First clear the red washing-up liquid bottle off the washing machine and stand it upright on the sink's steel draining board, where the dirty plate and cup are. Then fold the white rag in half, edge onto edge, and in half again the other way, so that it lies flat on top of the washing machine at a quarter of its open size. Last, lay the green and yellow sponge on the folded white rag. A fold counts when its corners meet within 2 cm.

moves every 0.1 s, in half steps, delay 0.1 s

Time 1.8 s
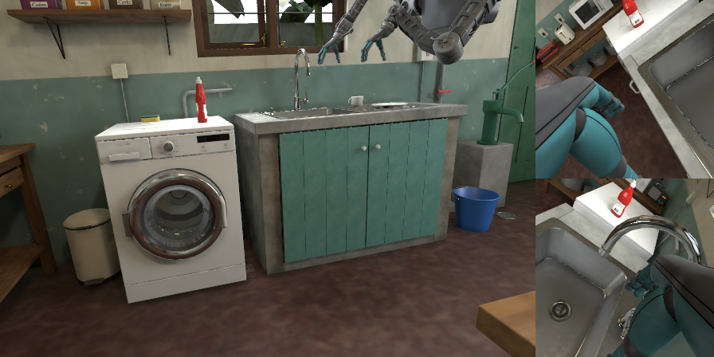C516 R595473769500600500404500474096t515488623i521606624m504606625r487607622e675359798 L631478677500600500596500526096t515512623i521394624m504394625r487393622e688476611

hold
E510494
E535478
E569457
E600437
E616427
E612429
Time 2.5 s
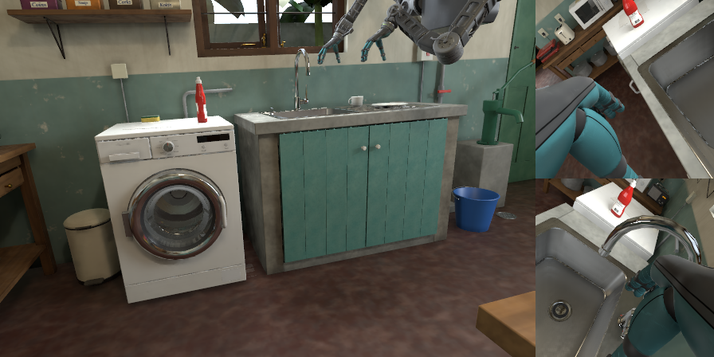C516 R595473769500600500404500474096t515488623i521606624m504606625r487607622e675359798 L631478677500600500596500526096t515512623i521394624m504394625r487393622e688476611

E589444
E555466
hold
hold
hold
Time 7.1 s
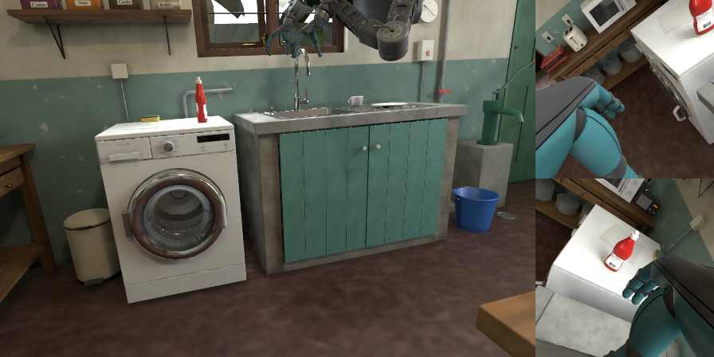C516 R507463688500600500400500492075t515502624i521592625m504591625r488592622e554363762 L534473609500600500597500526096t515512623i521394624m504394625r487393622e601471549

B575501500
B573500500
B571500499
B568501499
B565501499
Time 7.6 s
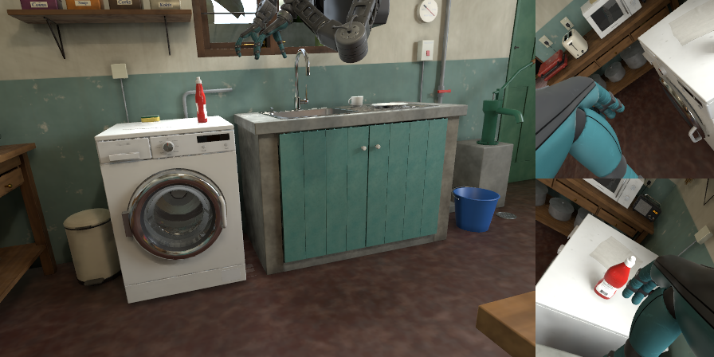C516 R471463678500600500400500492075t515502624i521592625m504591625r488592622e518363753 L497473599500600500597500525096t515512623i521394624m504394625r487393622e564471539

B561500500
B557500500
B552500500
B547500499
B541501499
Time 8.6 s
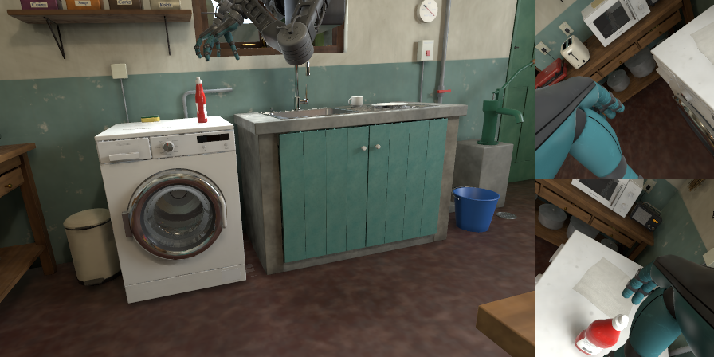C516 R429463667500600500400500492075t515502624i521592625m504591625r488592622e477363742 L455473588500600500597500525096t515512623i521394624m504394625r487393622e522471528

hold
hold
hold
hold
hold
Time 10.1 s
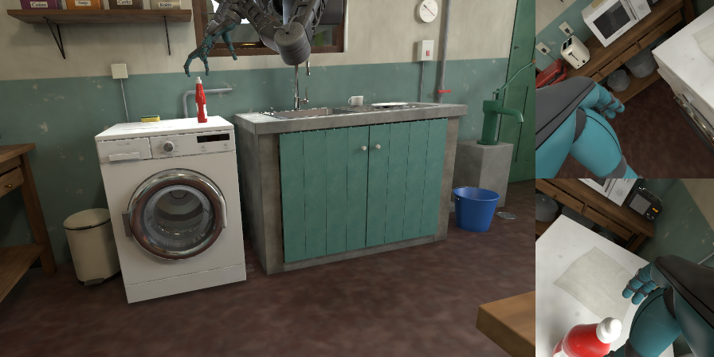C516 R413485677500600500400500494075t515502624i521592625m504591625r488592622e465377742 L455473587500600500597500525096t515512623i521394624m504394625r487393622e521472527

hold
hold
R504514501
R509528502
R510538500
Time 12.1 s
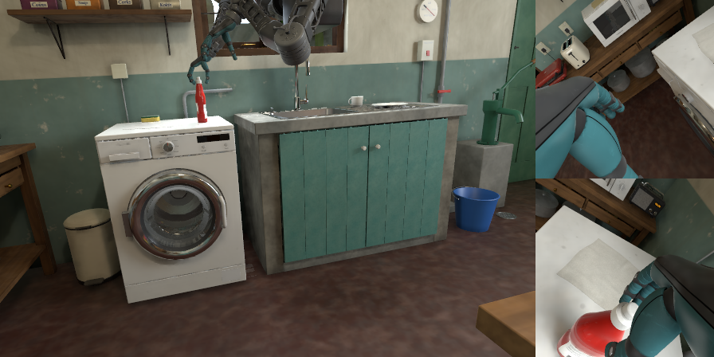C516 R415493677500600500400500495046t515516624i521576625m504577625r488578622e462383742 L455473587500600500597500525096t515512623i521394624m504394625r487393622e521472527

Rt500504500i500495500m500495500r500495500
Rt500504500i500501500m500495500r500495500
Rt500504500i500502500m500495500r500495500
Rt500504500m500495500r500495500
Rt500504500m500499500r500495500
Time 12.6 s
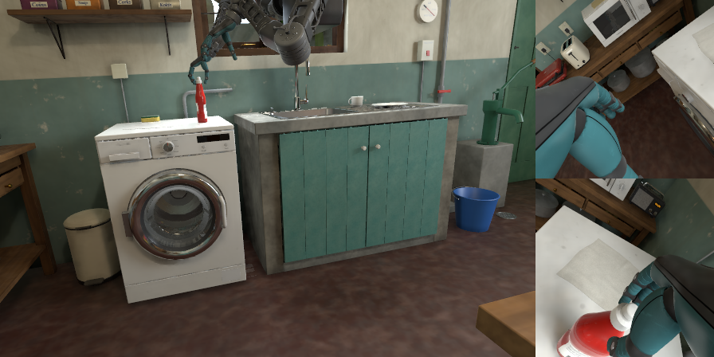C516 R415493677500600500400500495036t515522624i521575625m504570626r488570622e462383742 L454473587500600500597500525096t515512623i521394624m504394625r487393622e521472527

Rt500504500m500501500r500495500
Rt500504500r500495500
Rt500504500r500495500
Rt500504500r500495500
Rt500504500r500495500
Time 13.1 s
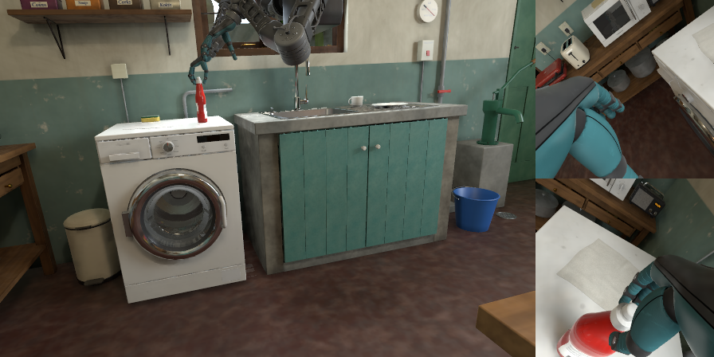C516 R415493677500600500400500495030t515528624i521575625m504571626r488562622e462383742 L454473588500600500597500525096t515512623i521394624m504394625r487393622e521472527

Rt500504500r500495500
Rr500495500
Rt499503500r500495500
Rt499503500r500495500
Rt500499500r500501500
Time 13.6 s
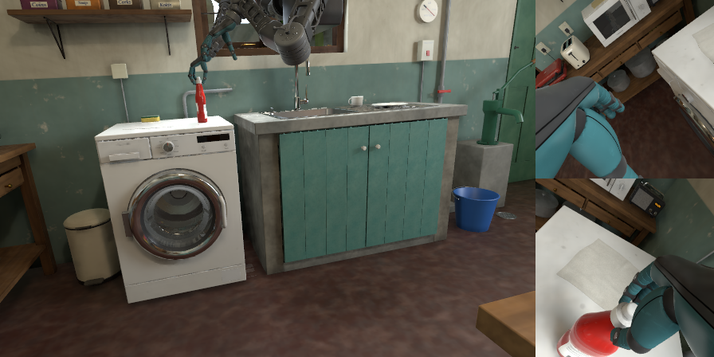C516 R415493677500600500400500495027t515532624i521575625m504572626r488554622e462383742 L454473588500600500597500525096t515512623i521394624m504394625r487393622e521472527

Rt501510497i500493499m500495498r500514500
Rt502516494i500490498m500493498
Rt502518494i500490498
Rt502520493i499488498m500493498
R500496500t503523491i499486497m501492498
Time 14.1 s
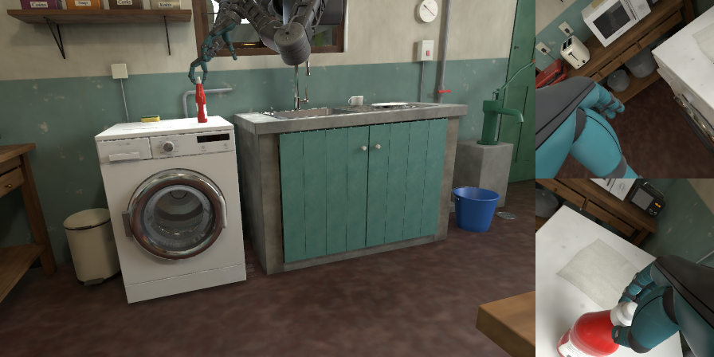C516 R415493677500600500400500495023t515534624i521574625m504570625r488568622e462383742 L455473588500600500597500525096t515512623i521394624m504394625r487393622e521472527

R500480500t503522491i499485497
R500462498t503522491i499484496m501491497r500499500
R501448494500498500500t503526489i499482496m500490497
R502446491500496500500t503529487i499480495m500489496e521464501
R503450485500494500500t504532484i499478494m501488496
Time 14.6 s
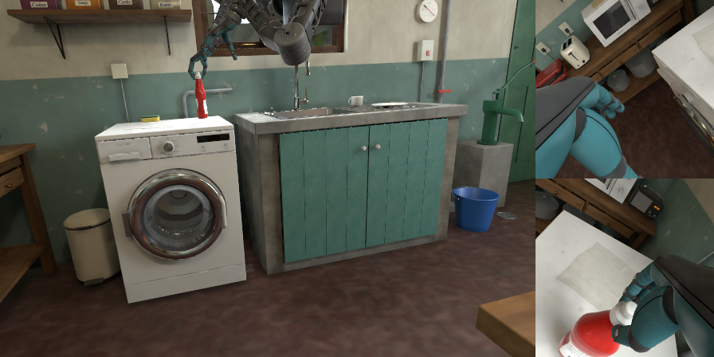C516 R415485677500600500400500493021t516535623i521574625m503569625r488567622e466377743 L455473587500600500597500525096t515512623i521394624m504394625r487393622e521471527

R503456477500492500500
R508460465500492500500i499477493r500499500
R509464461500494502500
R506476474500496502500
R502488489
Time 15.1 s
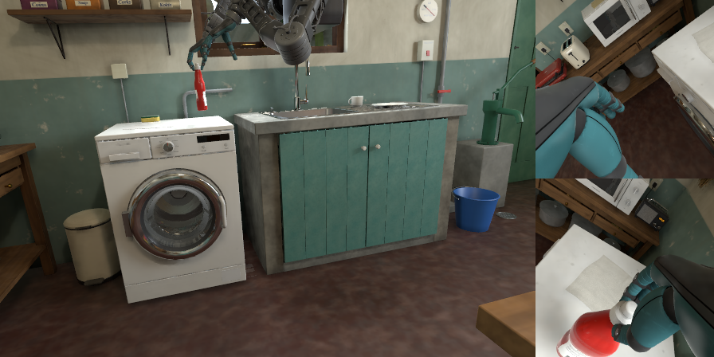C516 R417476669500600501401500488021t516536623i521574625m504569625r488566622e467371739 L455473587500600500597500525096t515512623i521394624m504394625r487393622e521471527

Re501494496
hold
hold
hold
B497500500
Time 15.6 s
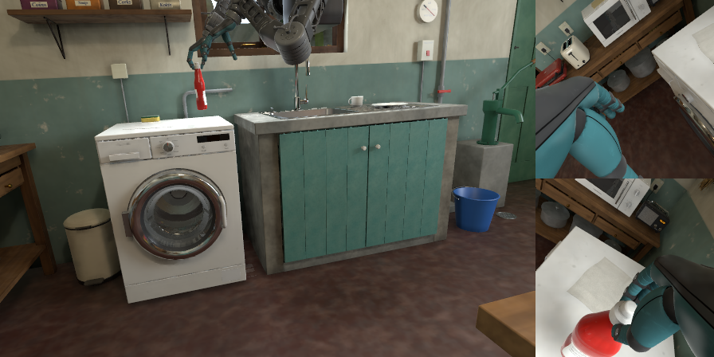C516 R417476669500600501401500488021t516536623i521574625m504569626r488566622e467370739 L455473588500600500597500525096t515512623i521394624m504394625r487393622e521471527

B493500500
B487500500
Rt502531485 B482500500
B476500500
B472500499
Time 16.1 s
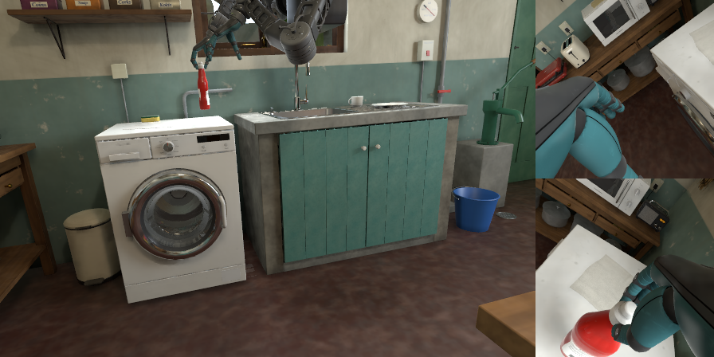C516 R424475671500600501401500488013t515540622i520571625m504565624r488566622e474370741 L461473589500600500597500525096t515512623i521394624m504394625r487393622e528471529

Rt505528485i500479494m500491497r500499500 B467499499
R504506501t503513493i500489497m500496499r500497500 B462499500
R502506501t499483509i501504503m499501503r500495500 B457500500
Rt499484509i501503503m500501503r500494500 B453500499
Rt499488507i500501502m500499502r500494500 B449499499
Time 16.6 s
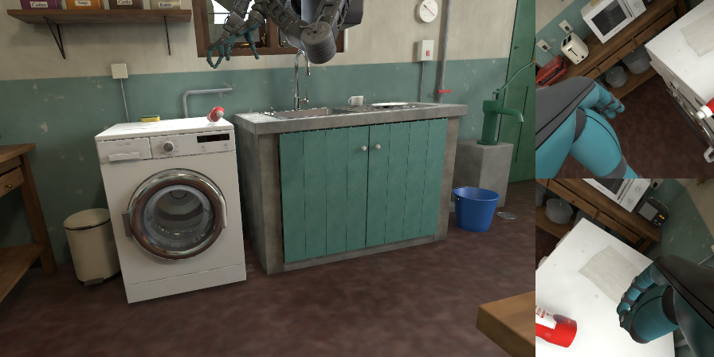C516 R444476676500600500401500488002t515544623i521564625m504560625r488561622e493371746 L481473594500600500597500525096t515512623i521394624m504394625r487393622e548471535

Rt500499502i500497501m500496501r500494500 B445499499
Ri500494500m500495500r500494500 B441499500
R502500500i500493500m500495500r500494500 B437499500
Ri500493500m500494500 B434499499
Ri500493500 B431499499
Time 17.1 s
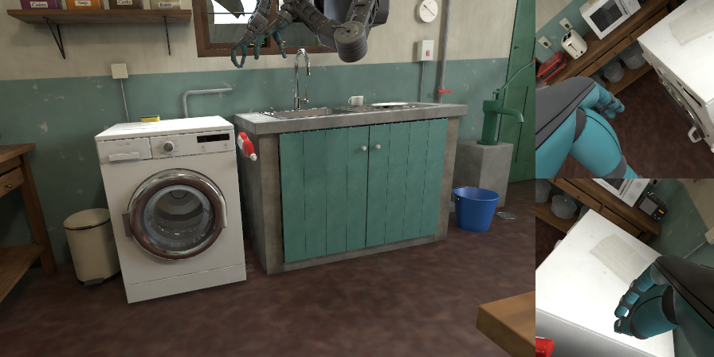C516 R473476685500600500401500488000t515543625i521557626m504553626r488552622e523371755 L511473603500600500597500525096t515512623i521394624m504394625r487393622e577471543

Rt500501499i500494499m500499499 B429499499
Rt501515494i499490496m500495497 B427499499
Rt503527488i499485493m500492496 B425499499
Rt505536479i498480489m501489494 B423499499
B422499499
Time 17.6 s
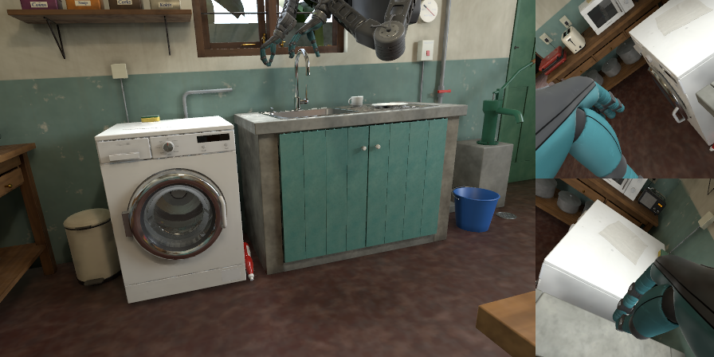C516 R510476695500600500401500488000t514548623i523552625m504550625r488551622e561371765 L547473613500600500597500524096t515512623i521394624m504394625r487393622e614471553

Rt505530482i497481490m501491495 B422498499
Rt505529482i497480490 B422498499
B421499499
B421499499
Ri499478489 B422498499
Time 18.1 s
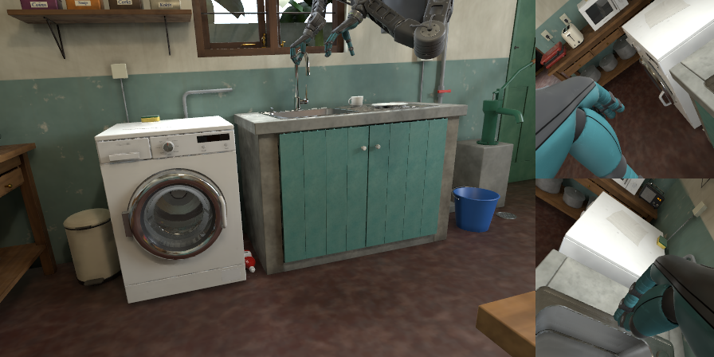C516 R550476706500600500401500489000t514550622i520554626m504550625r488551622e600371776 L587473624500600500597500524096t515512623i521394624m504394625r487393622e653471563

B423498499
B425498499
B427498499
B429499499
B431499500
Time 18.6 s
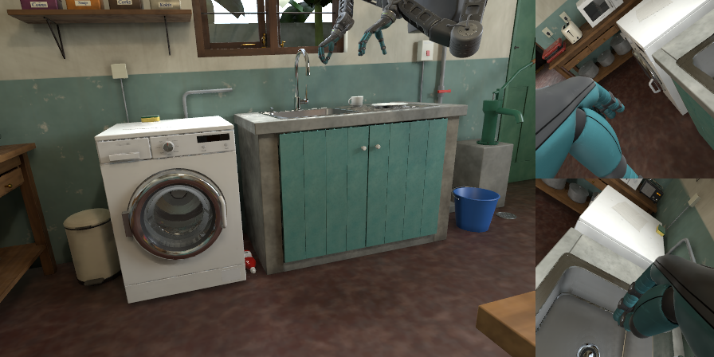C516 R587476717500600501401500489000t514550622i521554625m504550625r488551622e638371786 L623473635500600500597500524096t515512623i521394624m504394625r487393622e689471574

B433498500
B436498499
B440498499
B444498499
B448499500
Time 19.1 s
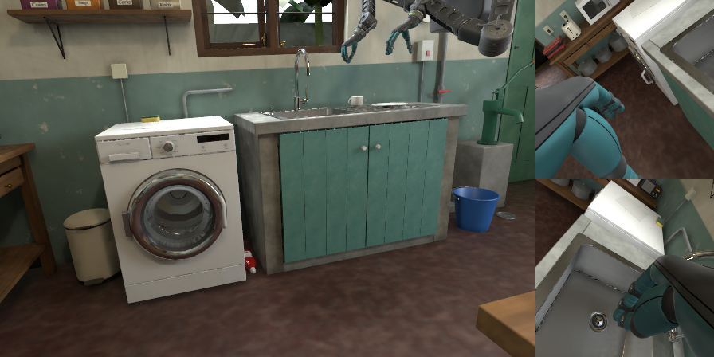C516 R619476726500600500401500489000t514550622i521554625m504550625r488551622e669371795 L655473644500600500597500523096t515512623i521394624m504394625r487393622e720471582

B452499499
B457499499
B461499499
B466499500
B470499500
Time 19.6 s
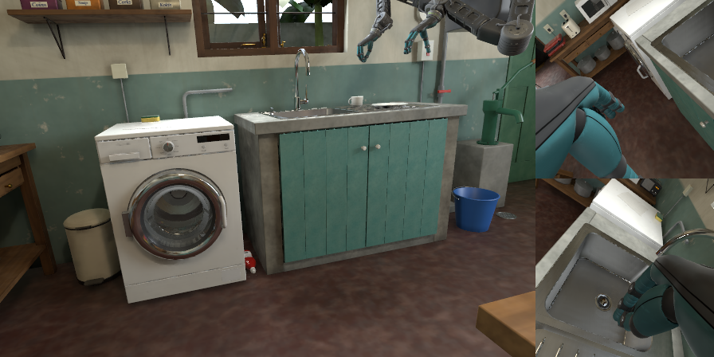C516 R640476732500600500401500490000t514550622i521554625m504550625r488551622e691371801 L676473649500600500597500523096t515512623i521394624m504394625r487393622e741471588

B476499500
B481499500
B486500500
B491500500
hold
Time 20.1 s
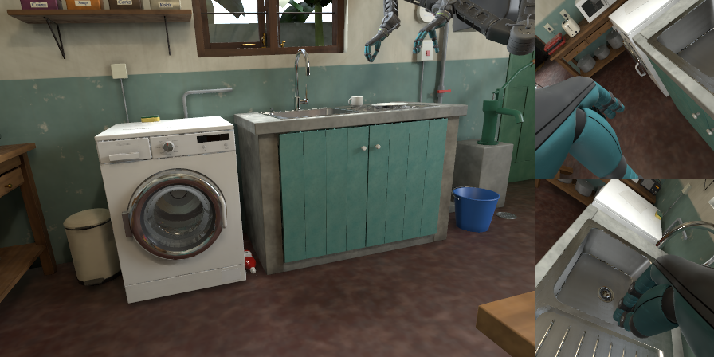C516 R649476734500600500401500490000t514550622i521554625m504550625r488551622e700371803 L685473652500600500597500523096t515512623i521394624m504394625r487393622e750471590

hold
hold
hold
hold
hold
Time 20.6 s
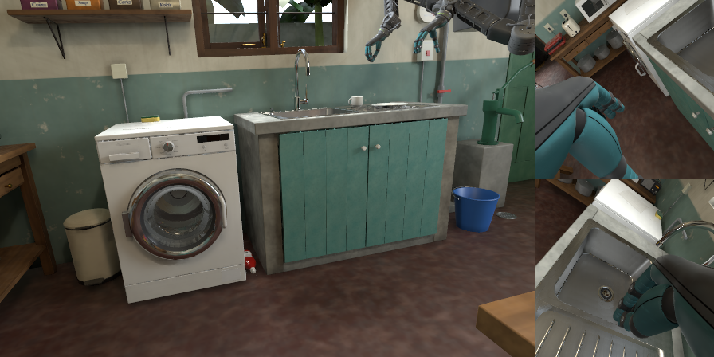C516 R649476734500600500401500490000t514550622i521554625m504550625r488551622e700371803 L685473652500600500597500523096t515512623i521394624m504394625r487393622e750471590

hold
hold
B503500500
B507500500
B513501500
B518501500
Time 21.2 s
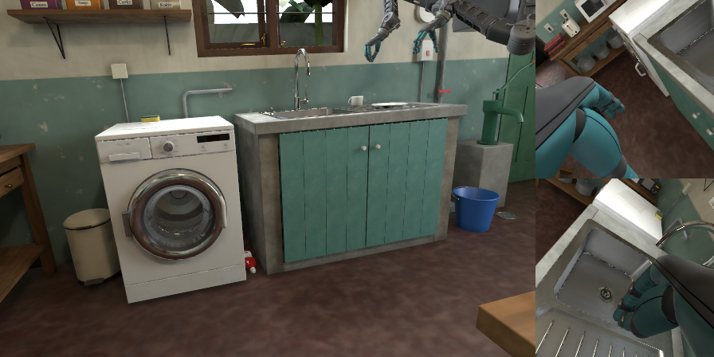C516 R646476734500600501401500490000t514550622i521554625m504550625r488551622e697371802 L682473651500600500597500523096t515512623i521394624m504394625r487393622e748471590

B523500500
B528501500
B533501501
B537501501
B542501501
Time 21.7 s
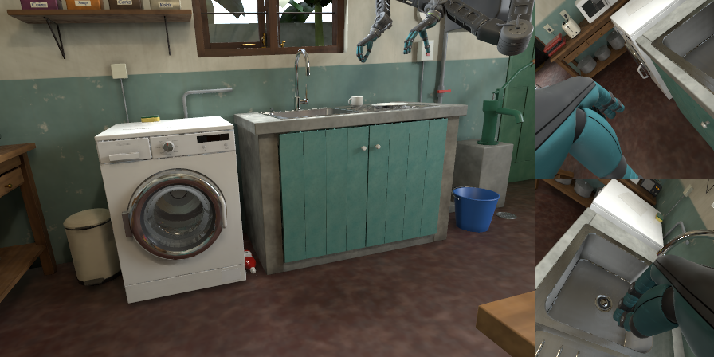C516 R632476729500600500401500489000t514550622i521554625m504550625r488551622e682371798 L668473647500600500597500523096t515512623i521394624m504394625r487393622e734471586

B546502500
B550502500
B554501500
B558501501
B561502501
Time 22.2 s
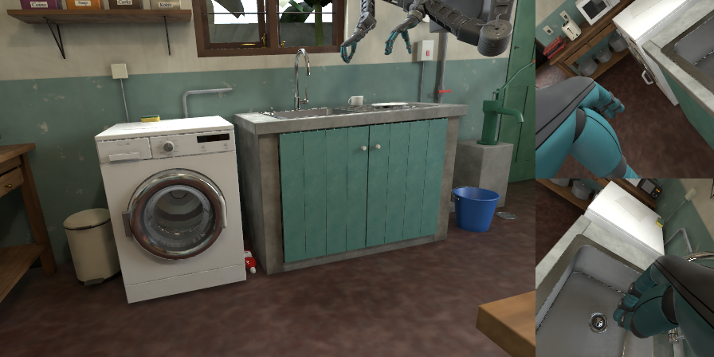C516 R606476722500600501401500489000t514550622i521554625m504550625r488551622e657371791 L642473640500600500597500524096t515512623i521394624m504394625r487393622e708471579

B564502501
B567501500
B570502500
B573502501
B574502501
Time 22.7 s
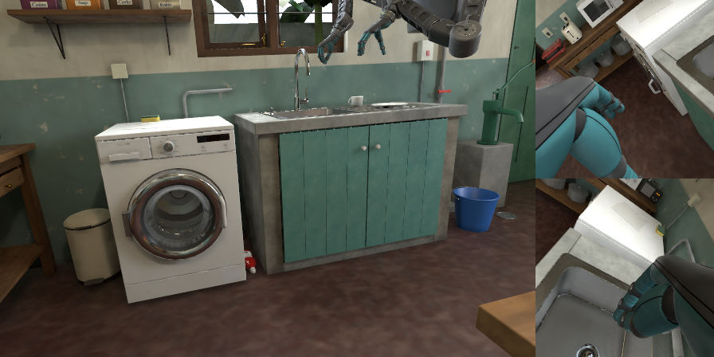C516 R572476712500600500401500489000t514550622i521554625m504550625r488551622e623371782 L609473630500600500597500524096t515512623i521394624m504394625r487393622e674471570

B576502501
B577502501
B578501501
B579502501
B579502500
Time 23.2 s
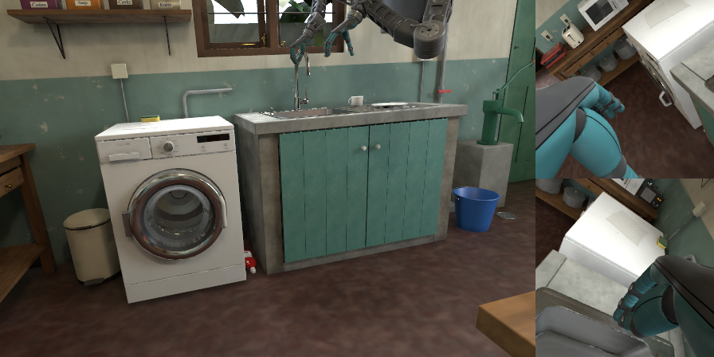C516 R533476702500600501401500489000t514550622i521554625m504550625r488551622e584371771 L570473620500600500597500524096t515512623i521394624m504394625r487393622e636471559

B579502501
B578501501
B578501501
B577502500
B575502500
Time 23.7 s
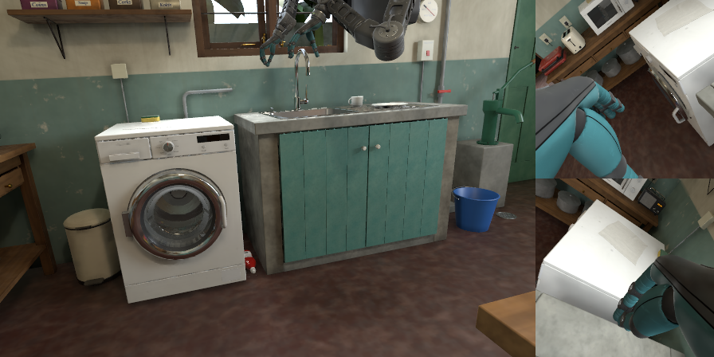C516 R494476691500600500401500488000t514550622i521554625m504550625r488551622e544371761 L531473609500600500597500524096t515512623i521394624m504394625r487393622e597471548

B573501501
B571501501
B570501501
B567501501
B564501501
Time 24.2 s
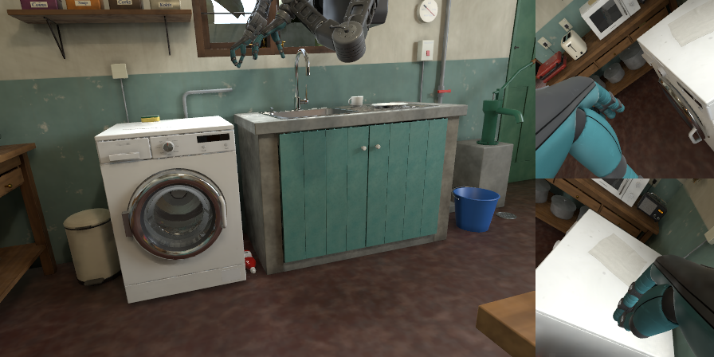C516 R458476681500600500401500488000t514550622i521554625m504550625r488551622e509371751 L496473599500600500597500525096t515512623i521394624m504394625r487393622e562471539

B560501500
B557501500
B553501500
B549501501
B545501501
